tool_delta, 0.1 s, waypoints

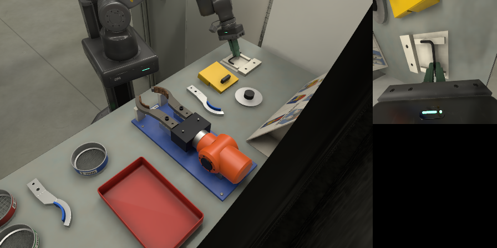R 235 702 1018, 35 87 -35, -61 50 61, 5. Base. Camera 723, 1 76 65, 100 -2 0

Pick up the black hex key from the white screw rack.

R503488480500499499495
